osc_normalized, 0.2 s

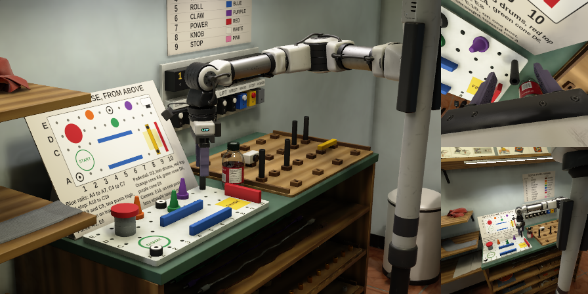R 587 386 75, -1 0 -100, 94 -33 -1, 70. Base. Camera -830 1109 568, 85 -46 -27, -48 -88 1

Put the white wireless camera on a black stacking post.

[0.065, -0.051, 0.225, 0.000, -0.001, -0.028, -0.27, 0.000, 0.000, 0.000]
